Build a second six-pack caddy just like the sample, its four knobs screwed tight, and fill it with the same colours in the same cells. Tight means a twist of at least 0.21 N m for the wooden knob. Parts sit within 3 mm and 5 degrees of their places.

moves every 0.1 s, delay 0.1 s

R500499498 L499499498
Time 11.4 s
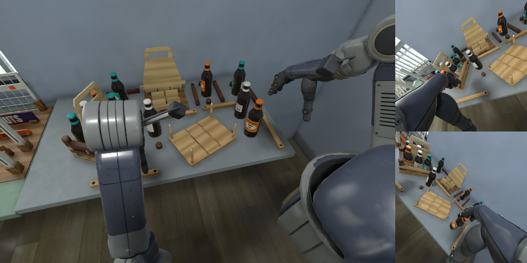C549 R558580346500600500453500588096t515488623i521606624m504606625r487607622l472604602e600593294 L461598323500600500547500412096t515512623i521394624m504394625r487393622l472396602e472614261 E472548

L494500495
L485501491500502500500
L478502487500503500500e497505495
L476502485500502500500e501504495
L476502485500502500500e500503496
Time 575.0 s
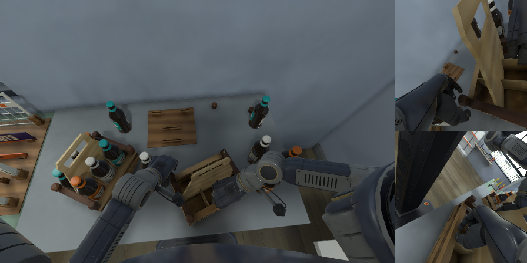C560 R520671282495599509411499455000t515537624i516558626m506544574r491540567l479539559e613592271 L475665301500600500469501405028t515483624i515424625m506457574r490460566l478461559e429621209 E494560

L500500501500487500500
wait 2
Ri499504501 L500500500500500500500
hold
Rt501496501
Lt500495500i500505500
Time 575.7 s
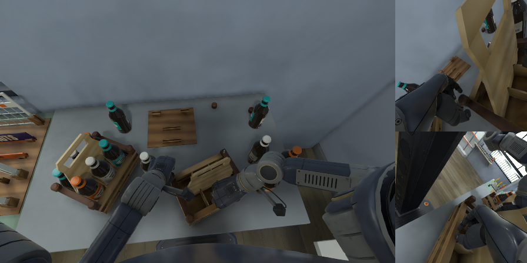C560 R520671282495599509411499455000t515537624i516558626m506544574r491540567l479539559e613592271 L476665301500600501484501401028t515483624i515424625m506457574r490460566l478461559e430621209 E494560

hold
Lt500495500i500505500
Lt500496500i500505500
Lt500496500i500505500
Lt500496500i500505500
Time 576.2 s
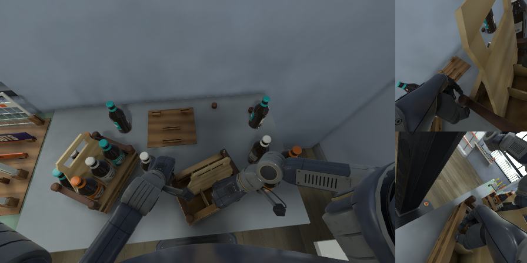C560 R520671282494599509411499455000t515537624i516557626m506544574r491540567l479539559e613592271 L476665301500600501484501401019t515477624i515430625m506457574r490460566l478461559e430621209 E494560

Lt500496500i500505500
Lt500496500i500505500
Lt500495500i500501500
Lt501494498i501507498
Lt502479493i503522492m500500498r500499498l501499498
Lt504467486i506534485m500500497r500500497
Lt504464483i507537481m500500497r500500497l501499497
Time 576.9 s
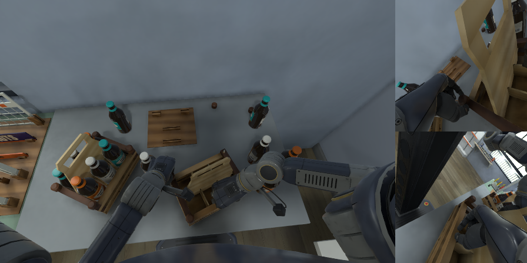C560 R520671282494599509411499455000t515536624i516557625m506544574r491540567l479539559e613592271 L475665301500600501484501401011t515471624i515435625m506456573r490460565l478461559e430621209 E494560

Lt504464483m500500497r500500497
Lt504464483i507536482m500500497r500500497l500500498
Lm500500497r500500497l500500498
Lm500500497r500500497l500500498
hold
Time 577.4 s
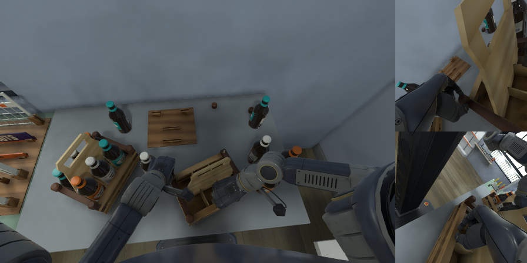C560 R520671282495599509411499455000t515536624i516557625m506544574r491540567l479539559e613592271 L475665301500600501484501401009t516470624i516436625m506456568r490460561l479460555e430621209 E494560

Lm500500497r500499497l500499498
hold
Lm500500497l500499498
hold
Lm500499498r500499499l500499499
hold
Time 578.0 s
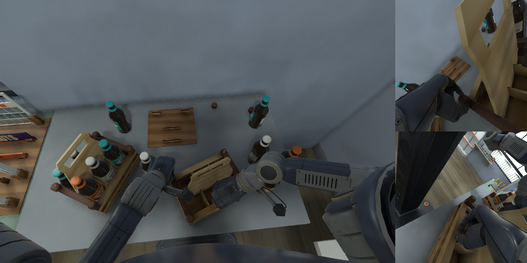C560 R520671282495599509411499455000t515536624i516557625m506544574r491540567l479539559e613592271 L475665301500600501484501401010t516470624i516436625m506455562r490458556l478458551e430621209 E494560

hold
Lr500499499
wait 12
L500499500500501500500
L500499500500502500500
L500499500500504500500
L500499500500504500500
L500499500500504500500
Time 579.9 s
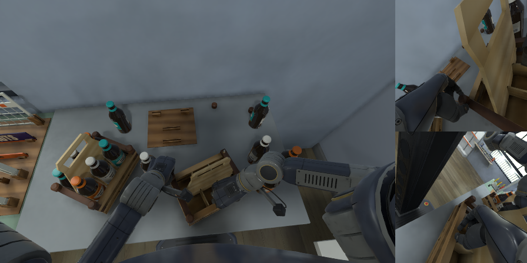C560 R520671282495599509411499455000t515536624i516557625m506544574r491540567l479539559e613592271 L475665301500600501481501402010t516470624i516436625m506455562r490457556l478458551e430621208 E494560

L500499500500504500500
L500499500499504500500
L500499500499504500500
L500499500500504500500
L500499500500504500500
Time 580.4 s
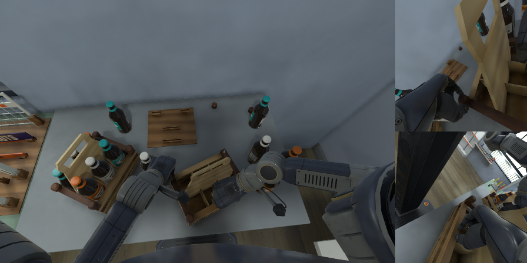C560 R520671281495599509411499455000t515536624i516557625m506544574r491540567l479539559e613592271 L475665301500600501473501404010t516470624i516436625m506455562r490457556l478458551e429621208 E494560

L500499500500504500500
L500499500500504500500
L500499500500503500500
L500499500500503500500
Rt500496500 L500499500500504500500
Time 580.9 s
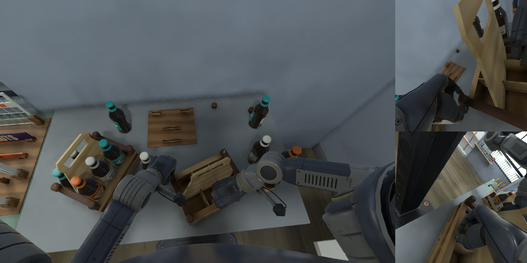C560 R520671282495599509411499455000t515536624i516557625m506544574r491540567l479539559e613592271 L475665301500600501467501406010t516470624i516436625m506455562r490457556l478458551e428621209 E494560

L500499500500504500500
L500499500499504500500
L500499500499504500500
L500499500500504500500
R504509500 L501499499500504500500
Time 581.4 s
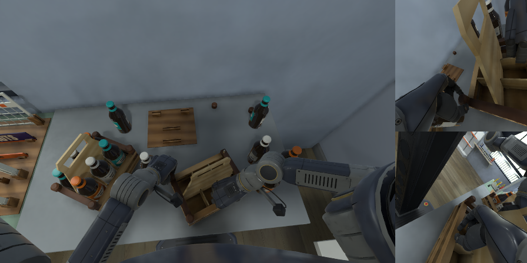C560 R520671281494599509411499455000t515535624i516557625m506544574r491540567l479539559e613592270 L475665301501600501460501408010t516470624i516436625m506455562r490457556l478458551e428621209 E494560

Rt500498501 L500499499500504501500
Rt500499501 L500499500500504500500
L501499500500504500500
Ri499505502 L500499499500504500500
R503510500t500499501 L500499499500504500500
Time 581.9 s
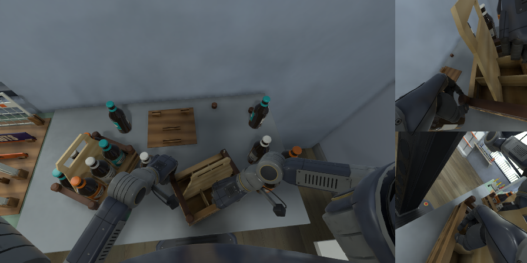C560 R520671281494599509411499455000t515536624i516557625m506544574r491540567l479539559e613592270 L475665301500600501453501412010t516470624i516436625m506455562r490457556l478458551e427621210 E494560

L500499500499503500500
R504509501i499506501 L501499500499503500500
Rt501500501i499507501 L501499499500503500500
hold
hold
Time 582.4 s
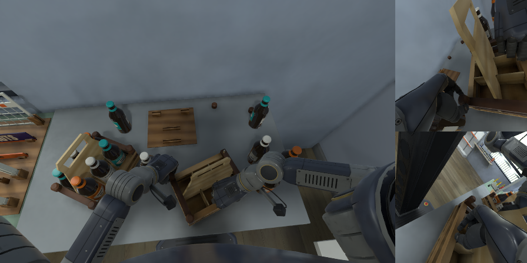C560 R521671281494599509411499455000t515537625i516558626m506544574r491540567l479539559e613591270 L476665301501600501447501415010t516470624i515436625m506455562r490457556l478458551e427621210 E494560

R502509500
Rt501497500 L500499500
hold
Ri500504501
Lt501481494i503520493
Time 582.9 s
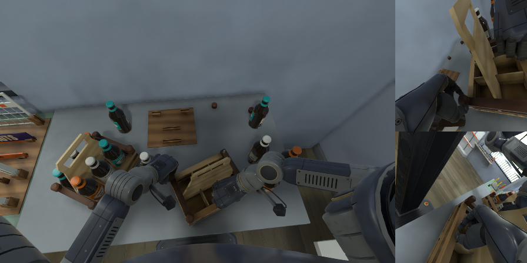C560 R520671281494599509411499455000t515536624i516558625m506544574r491540567l479539559e613592270 L476665301501600501447501415011t515471624i515436625m506455562r490457556l478458551e427621210 E494560

Lt500501500i500501500
Ri499505501 Lt500501500i500499500
R503509500 Lt500502500i500497500
Lt500502500i500497500
Ri499504501 Lt500508500i500492500m500501503r500501502l500501501
Lt500511500i500491500m500501507r500503503l501502505
Rt500497501 Lt500508500i500494500m500502507r500502506l500501503
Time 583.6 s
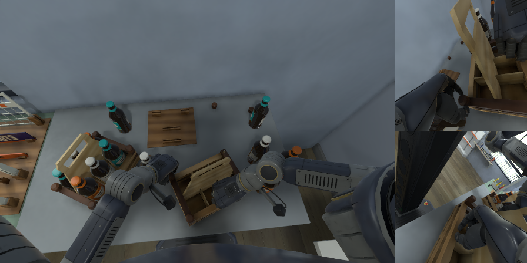C560 R520671282494599509411499455000t515537624i516558625m506544574r491540567l479539559e613592270 L476665301501600501447501415023t515480624i515427625m506456566r490459558l478459553e427621210 E494560

Lt500503500m500500506r500501504l501502504
Lm500500505l501502503
Rt501497501 Lr500500502
Lr500500502l500500502
Lm500500501r500500502
Lr500500502l500500501
